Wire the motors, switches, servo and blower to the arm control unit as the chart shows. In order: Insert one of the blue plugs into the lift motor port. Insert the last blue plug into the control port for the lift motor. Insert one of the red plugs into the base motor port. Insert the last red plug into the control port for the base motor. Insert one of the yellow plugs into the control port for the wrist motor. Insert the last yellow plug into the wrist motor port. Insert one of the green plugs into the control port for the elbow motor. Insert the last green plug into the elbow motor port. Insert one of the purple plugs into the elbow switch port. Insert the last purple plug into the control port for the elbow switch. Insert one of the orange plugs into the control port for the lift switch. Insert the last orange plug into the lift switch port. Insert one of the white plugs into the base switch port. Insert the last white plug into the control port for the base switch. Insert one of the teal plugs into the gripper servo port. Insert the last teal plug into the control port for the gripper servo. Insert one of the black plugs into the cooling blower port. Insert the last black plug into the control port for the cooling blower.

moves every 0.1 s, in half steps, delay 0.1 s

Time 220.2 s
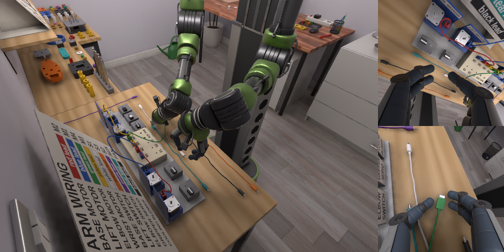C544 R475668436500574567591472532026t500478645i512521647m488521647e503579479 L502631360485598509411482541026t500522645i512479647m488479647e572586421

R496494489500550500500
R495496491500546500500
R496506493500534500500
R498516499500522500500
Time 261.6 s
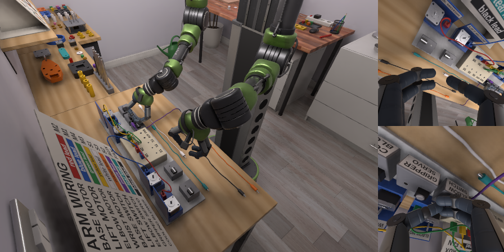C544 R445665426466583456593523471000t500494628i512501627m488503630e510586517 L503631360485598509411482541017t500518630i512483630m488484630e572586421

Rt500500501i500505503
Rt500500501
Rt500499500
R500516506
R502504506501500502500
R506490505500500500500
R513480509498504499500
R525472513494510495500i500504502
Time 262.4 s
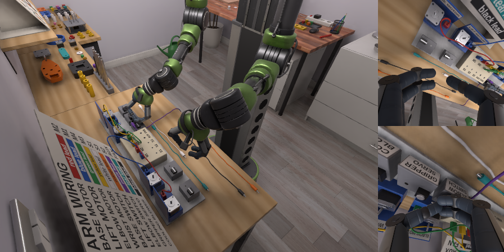C544 R446664427467584457593522471000t500493627i512505629m488503630e511586519 L502631360485598509411482541017t500518630i512483630m488484630e572586421

R544472522491520490500t500495501i500507501m500506500
R563478529491528484500t500486502i500514502m500514501
R580494536493540477500t500483501i500517501m500514500
R589506540496546472500t500485501m500516501
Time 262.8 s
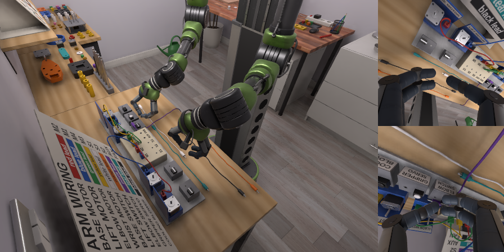C544 R456660431467584458588512455015t500482629i512516631m488513631e512585525 L502631360485598509411482541017t500518630i512483630m488484630e572586421

R588518540500546473500t500492500m500510500
R576520537503538476500
R559520530507528481500m500503500
R542514523507520488500
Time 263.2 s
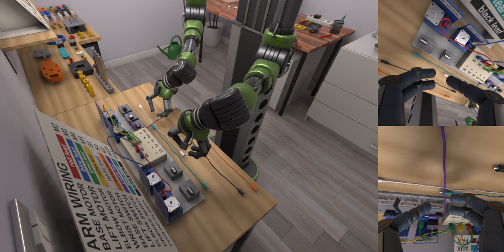C544 R471663438470589467575501434031t500474629i512523631m488522631e510585526 L502631360485598509411482541017t500518630i512483630m488484630e572586421

R523508514t500501500
hold
R502500501
Ri500499500
hold
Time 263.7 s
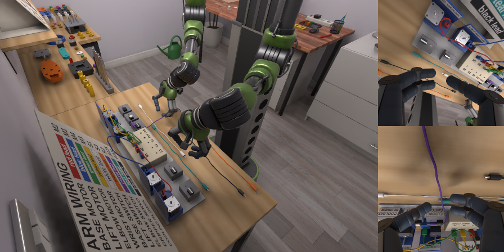C544 R473664439470590469573500431030t500475629i512523631m488523631e510585525 L502631360485598509411482541017t500518630i512483630m488484630e572586421

hold
R501502502
R499508498
R496518495
R490532488
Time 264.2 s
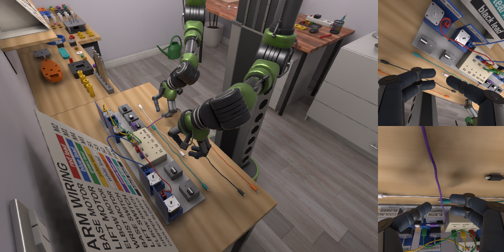C544 R472665439470590469573500431030t500475629i512523631m488523631e510585524 L502631360485598509411482541017t500518630i512483630m488484630e572586421

R488542487499502498500
R488538489
R493530492
R497516497500500500500
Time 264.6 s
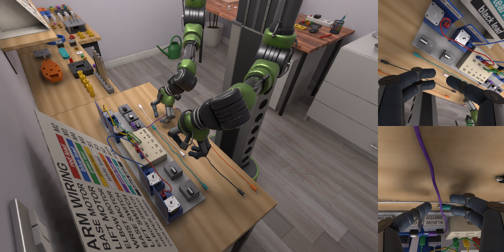C544 R470673436471591469572499431030t500475629i512523631m488523631e509586519 L502631360485598509411482541017t500518630i512483630m488484630e572586421

R499508498
hold
R501500502
hold
Rt500504501i500495500m500495500
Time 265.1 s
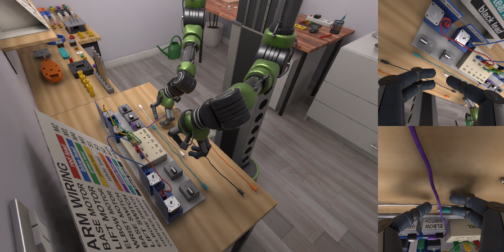C544 R470673436471591469572500431030t500475629i512523631m488523631e509586518 L502631360485598509411482541017t500518630i512483630m488484630e572586421

hold
Rt500505500i500495500m500495500
Rt500505500i500494500m500495500
Rt500506500i500495500m500495500
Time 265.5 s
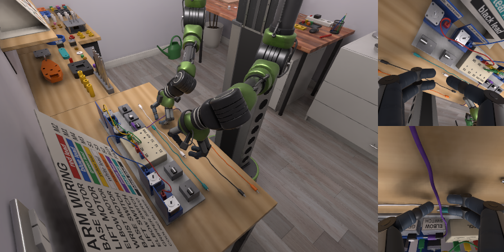C544 R470673436471591469572500431018t500481630i512516631m488517631e509586518 L502631360485598509411482541017t500518630i512483630m488484630e572586421

Rt500505500i500494500m500495500
Rt500505500i500494500m500495500
Rt500505500i500494500m500495500
Rt500505500i500494500m500495500
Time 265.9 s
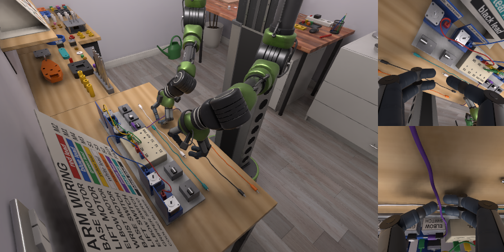C544 R470673436471591469572500431006t500488630i512509631m488511631e509586518 L502631360485598509411482541017t500518630i512483630m488484630e572586421

Rt500505500i500494500m500495500
Rt500505500m500495500
Rt500505500i500494500m500495500
Rt500505500i500494500m500495500
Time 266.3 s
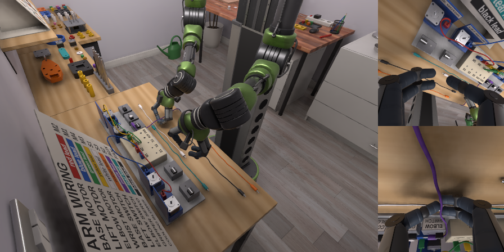C544 R470673436471591469572500431000t500492630i512504631m488507631e509586518 L502631360485598509411482541017t500518630i512483630m488484630e572586421

Rt500506499i500496499m500494499
R501496502t500504499i500499499m500496499
R500488500t500509494i500494496m500493496
R498478499t500514488i500488492m500488492
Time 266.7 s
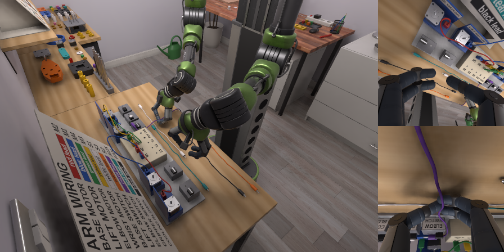C544 R470673436471591469572500431000t500494631i512503632m488506632e509586518 L502631360485598509411482541017t500518630i512483630m488484630e572586421

R495464497t500518484i500485489m500484489
R493450496t500517486
R492438494t500515488i500488492m500487492
R492430494t500514490
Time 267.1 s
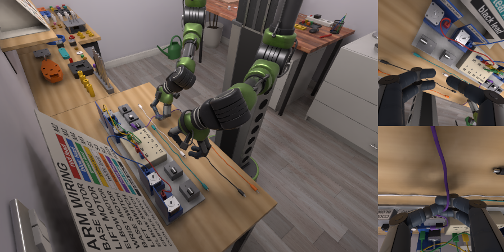C544 R469665435471591469572500431000t500497627i512499629m488503629e510585521 L502631360485598509411482541017t500518630i512483630m488484630e572586421

R492428494
R492426494
R491422497
R491418497
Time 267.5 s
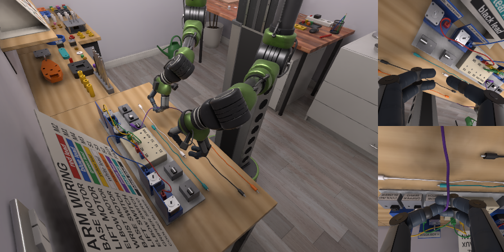C544 R467650434471591469572499431000t500497627i512499629m488503629e510585523 L502631360485598509411482541017t500518630i512483630m488484630e572586421

R491414499
R492412500
R493408504
R493410511
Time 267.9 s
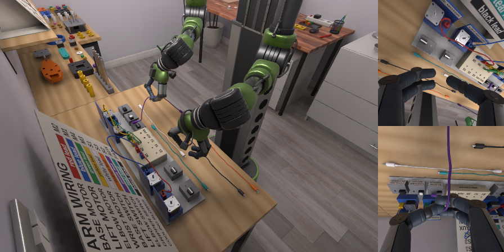C544 R465634434471591469572499431000t500497627i512499629m488503629e511585523 L502631360485598509411482541017t500518630i512483630m488484630e572586421

R493418519
R492432534
R489448552
R487462567
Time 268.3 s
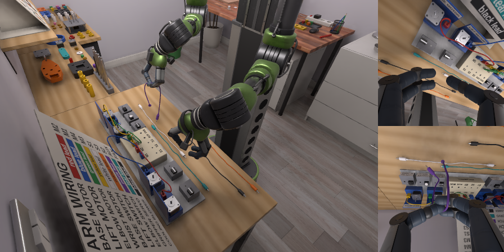C544 R463622440471591469572499431000t500498627i512499629m488503629e512585527 L502631360485598509411482541017t500518630i512483630m488484630e572586421

R487474581
R486484590
R485490595
R483496595
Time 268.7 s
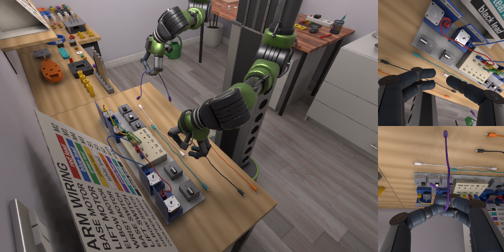C544 R461619454471591469572499431000t500498627i512499629m488503629e518581539 L502631360485598509411482541017t500518630i512483630m488484630e572586421

R482500593
R483502587
R488504577
R492502561
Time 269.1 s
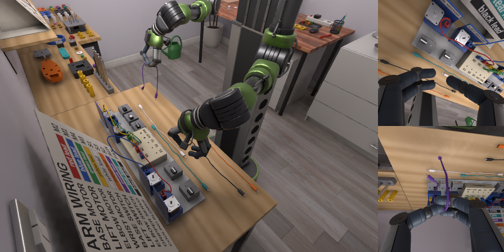C544 R458620469472591469572499431000t500498627i512499629m488503629e529576549 L502631360485598509411482541017t500518630i512483630m488484630e572586421

R495502545
R496500528
R498500515
hold
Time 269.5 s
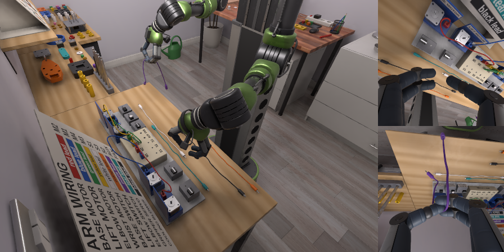C544 R457620476471591469572499431000t500498627i512499629m488503629e535573551 L502631360485598509411482541017t500518630i512483630m488484630e572586421

hold
hold
hold
hold
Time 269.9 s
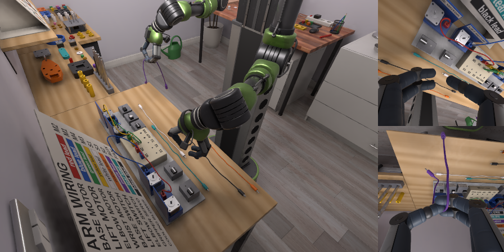C544 R457620476471591469572500431000t500498627i512499629m488503629e535573551 L502631360485598509411482541017t500518630i512483630m488484630e572586421

R498500501
R493500498
R486500496
R479500492
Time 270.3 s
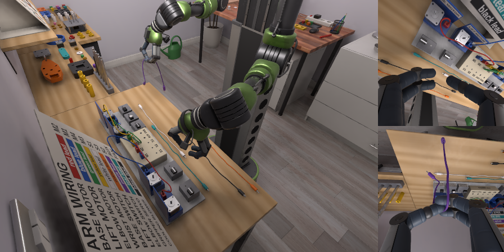C544 R456620475471591469572500431000t500498627i512499629m488503629e535574550 L502631360485598509411482541017t500518630i512483630m488484630e572586421

R472498490
R467498489
R465500488501500502500
R467504489
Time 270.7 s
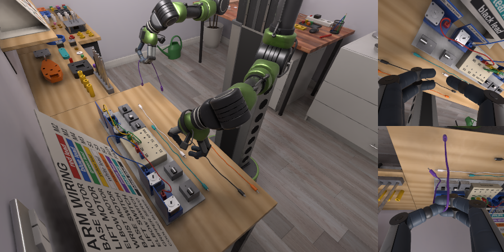C544 R450620473471591469572500431000t500498627i512499629m488503629e535577544 L502631360485598509411482541017t500518630i512483630m488484630e572586421

R478512488
R488520487
R502530487
R514538485
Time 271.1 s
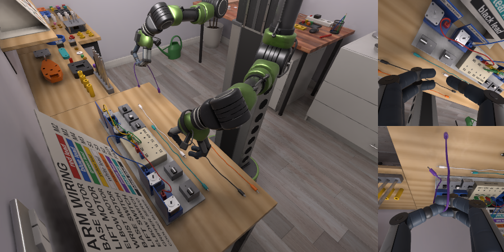C544 R447624470471591470572500431000t500498627i512499629m488503629e532578541 L502631360485598509411482541017t500518630i512483630m488484630e572586421

R529546485
R541548483
R549550483
R555552481
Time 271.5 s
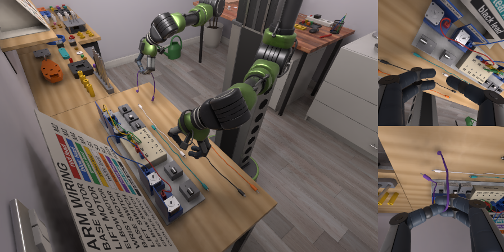C544 R454633467470591470572501431000t500498627i512499629m488503629e529578545 L502631360485598509411482541017t500518630i512483630m488484630e572586421

R556552479
R556554477
R554554471
R551556468
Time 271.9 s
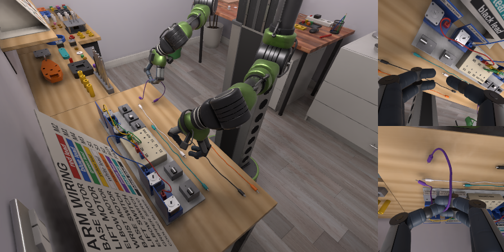C544 R464643462470590470572501430000t500498627i512499629m488503629e521578548 L502631360485598509411482541017t500518630i512483630m488484630e572586421

R550558464
R547560463
R547560461
R544558459
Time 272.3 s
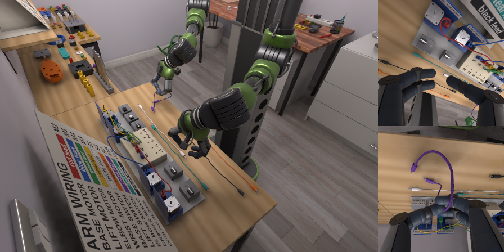C544 R472654455470590470572501430000t500498627i512499629m488503629e513581543 L502631360485598509411482541017t500518630i512483630m488484630e572586421

R543556462
R539554463
R537552464
R533550465
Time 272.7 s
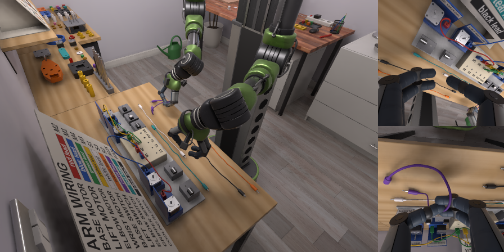C544 R478663449470590470572501431000t500498627i512499629m488503629e509583534 L502631360485598509411482541017t500518630i512483630m488484630e572586421

R530544468
R525538473
R519528480
R515518487t500513490i500490493m500489493
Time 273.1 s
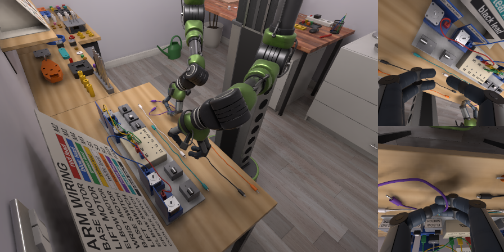C544 R482670443470590470572501431000t500498627i512499629m488503629e508585527 L502631360485598509411482541017t500518630i512483630m488484630e572586421

Rt500505495i500498497m500496497
R504504499t500488501i500514501m500511501
Rt500482502i500526502m500521501
Rt500476503i500523502
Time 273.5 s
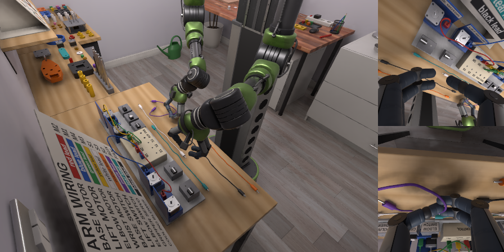C544 R483671442470591470572500431003t500490628i512509630m488510630e508585525 L502631360485598509411482541017t500518630i512483630m488484630e572586421

Ri500517501m500517501
Rm500508501
Rt500497500m500504500
R501496502
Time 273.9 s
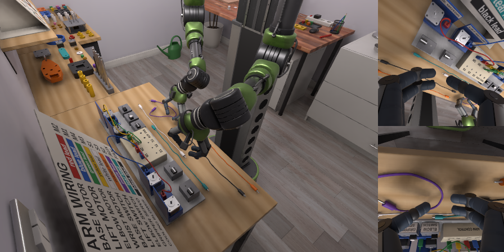C544 R483671442470591470572500431036t500473630i512525631m488526631e508585525 L502631360485598509411482541017t500518630i512483630m488484630e572586421

R503490503
R506482506
R510468512
R511456515
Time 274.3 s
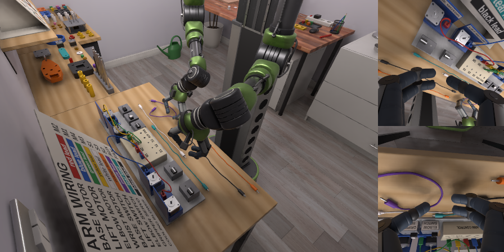C544 R484667443470591470572500431036t500473630i512526631m488526631e507585527 L502631360485598509411482541017t500518630i512483630m488484630e572586421

R507446523
R501440529
R489436539
R481436541
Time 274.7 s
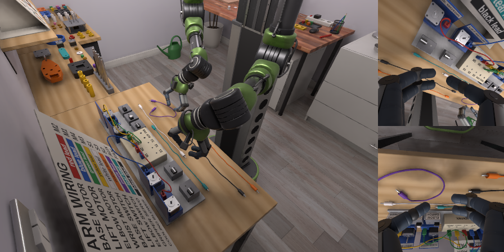C544 R484658447471591470572500431036t500473630i512526631m488526631e507583535 L502631360485598509411482541017t500518630i512483630m488484630e572586421

R481446539
R486458529
R493476517
hold
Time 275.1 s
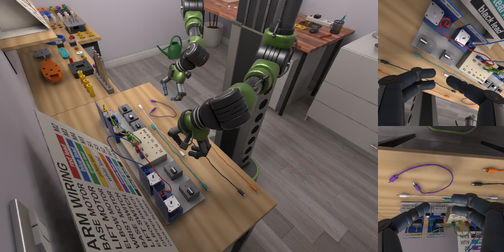C544 R481650453471591470572500431036t500473630i512526631m488526631e507581542 L502631360485598509411482541017t500518630i512483630m488484630e572586421

hold
hold
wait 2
R498498501505498496500t500505500i500495500m500495500
R494494500508494493500
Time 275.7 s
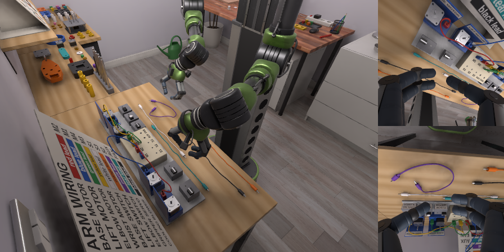C544 R481650453472591471573500431032t500475630i512524631m488524631e508581542 L502631360485598509411482541017t500518630i512483630m488484630e572586421

R482488497517490488500t500505500i500495500m500495500
R472484498522486483500t500505500i500495500m500495500
R460480498531482478500t500505500i500496500m500495500
R453478502534478475500t500504498i500497499m500497499
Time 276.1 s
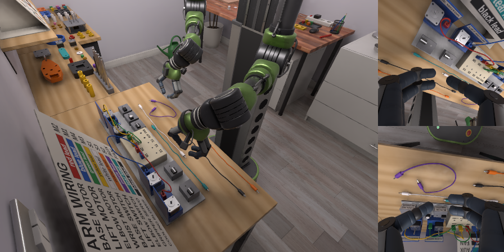C544 R477648453483597480578501437022t500480630i512519631m488519631e512582537 L502631360485598509411482541017t500518630i512483630m488484630e572586421

R447486504539472471500t500502500i500498500m500498500
R445500506543468468500t500503498i500497499m500498499
R449518505546462467500t500499500i500500501m500500501
R455530503550460464500t500500501m500499500
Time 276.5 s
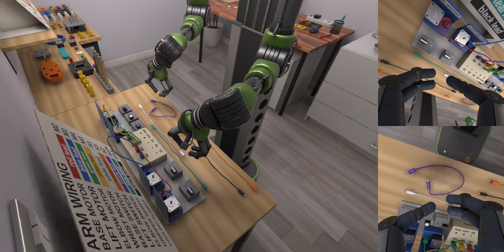C544 R467648454507599508590498456017t500483628i512517631m488517630e513585523 L502631360485598509411482541017t500518630i512483630m488484630e572586421

R461536502551458461500t500499501i500501500
R465538500550460459500
R468540499548462460500
R471540501543466462500
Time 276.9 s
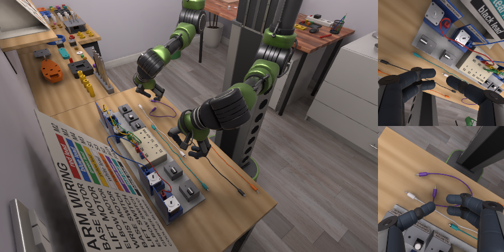C544 R461655455524590537595486474018t500482629i512517630m488517630e504585505 L502631360485598509411482541017t500518630i512483630m488484630e572586421

R477538501534472469500
R484536503526480475500
R492532502516488485500
R499526502
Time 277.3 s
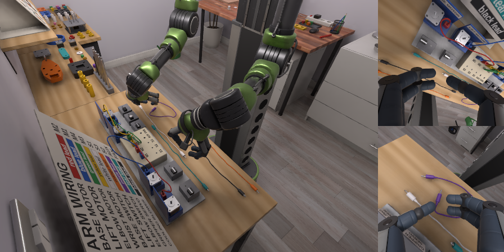C544 R458661455532576557595473484018t500482629i512517630m488517630e496582491 L502631360485598509411482541017t500518630i512483630m488484630e572586421

R501516502
hold
hold
hold
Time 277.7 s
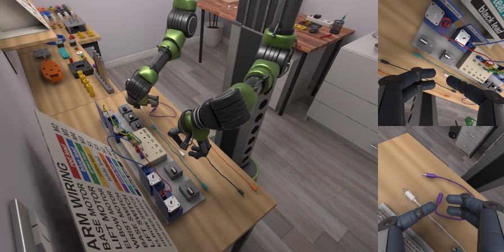C544 R458663455532575558595472484018t500482629i512517630m488517630e496582490 L502631360485598509411482541017t500518630i512483630m488484630e572586421

R505508509494502502500
R507518517491506505500
R512530526486510509500
R515538527482512510500
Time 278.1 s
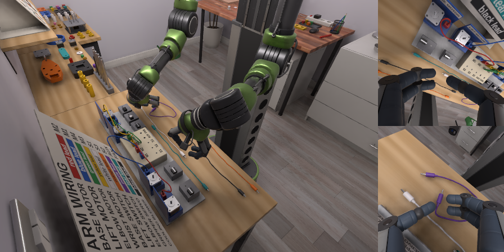C544 R459666457532579553595474482018t500482629i512517630m488517630e498583493 L502631360485598509411482541017t500518630i512483630m488484630e572586421

R511540524484510509500
R507538515
R504528507
R502520501498500501500
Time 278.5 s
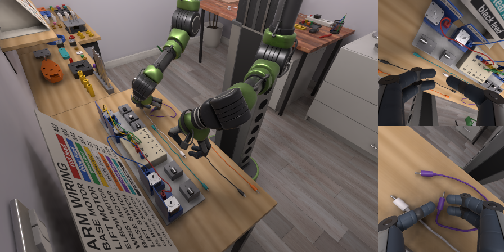C544 R461673460531583546595476480018t500482629i512517630m488517630e499584497 L502631360485598509411482541017t500518630i512483630m488484630e572586421

hold
hold
hold
R501500504t500504500i500495500m500495500
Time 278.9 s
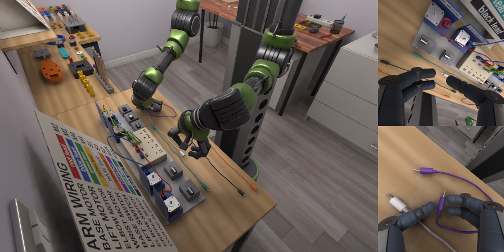C544 R461674460530584546595476480018t500482629i512517630m488517630e499584497 L502631360485598509411482541017t500518630i512483630m488484630e572586421

hold
Rt500505500
Rt500505500i500495500m500495500
Rt500504500i500495500m500495500
